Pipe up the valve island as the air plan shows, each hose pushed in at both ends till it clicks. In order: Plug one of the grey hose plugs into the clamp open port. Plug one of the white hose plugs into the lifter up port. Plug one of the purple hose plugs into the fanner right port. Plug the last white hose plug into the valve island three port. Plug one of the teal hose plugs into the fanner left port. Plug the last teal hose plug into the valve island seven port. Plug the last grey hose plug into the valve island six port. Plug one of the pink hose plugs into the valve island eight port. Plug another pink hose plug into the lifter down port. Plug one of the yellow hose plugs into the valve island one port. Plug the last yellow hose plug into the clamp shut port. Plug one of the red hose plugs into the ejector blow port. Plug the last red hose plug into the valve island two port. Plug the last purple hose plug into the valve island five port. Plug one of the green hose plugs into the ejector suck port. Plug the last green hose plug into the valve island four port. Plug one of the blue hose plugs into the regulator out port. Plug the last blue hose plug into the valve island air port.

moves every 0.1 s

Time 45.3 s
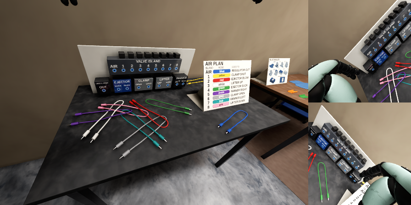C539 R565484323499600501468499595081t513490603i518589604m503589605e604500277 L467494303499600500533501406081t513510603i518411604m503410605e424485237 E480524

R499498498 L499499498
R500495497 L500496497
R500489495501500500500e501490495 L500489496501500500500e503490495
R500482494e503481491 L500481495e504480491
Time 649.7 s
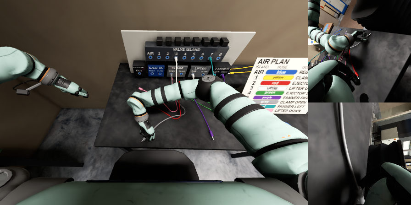C558 R490636282471587459580498440003t515527590i515549591m506536562e549567307 L418595319496598522402493517011t514477590i514444591m505464562e370539251 E500552

Rt502517491i503487491
Rt502514493i503489493m500500497
Rt501511495i502491495m500500497
Rt500507497i501494497
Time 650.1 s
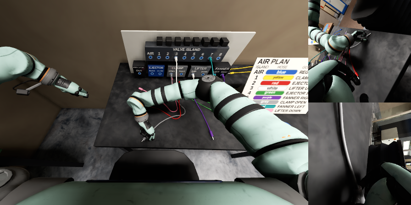C558 R490636282471587459580498440002t515528590i515549591m506536558e549567307 L418595319496598522402493517011t514477590i514444591m505464562e370539251 E500552

Rm500500497
hold
Rm500500497
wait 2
R501498499t501507497m500501498
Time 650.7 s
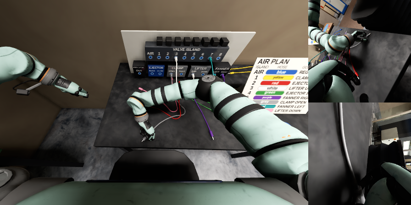C558 R490636282471587459580498440003t515528590i515549591m506536554e549567307 L418595319496598522402493517011t514477590i514444591m505464562e370539251 E500552

R501497499
R500495500
R499493500
R497492501
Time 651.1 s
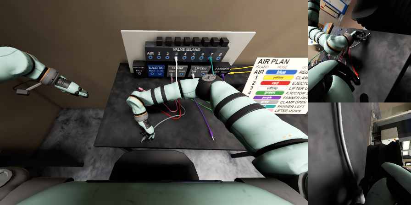C558 R490635282471587459580498440003t515528590i515549591m506537553e549566308 L418595319496598522402493517011t514477590i514444591m505464562e370539251 E500552

R496491501
R496492501
R497493502
R499495501
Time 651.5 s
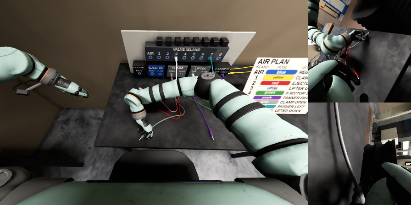C558 R488632283472587459580498440003t515528590i515549591m506537553e547564308 L418595319496598522402493517011t514477590i514444591m505464562e370539251 E500552

R500497500
hold
hold
R494499500500501501500
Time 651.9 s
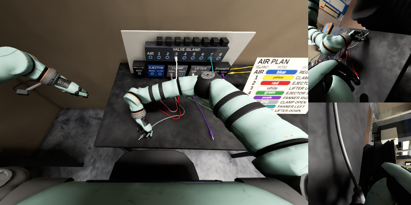C558 R487631283471587459580498440003t515528590i515549591m506537553e547564308 L418595319496598522402493517011t514477590i514444591m505464562e370539251 E500552

R485498501499503501500
R478497502499505502500
R473496504499506502500t500508496i501493496
R472495505498507502500
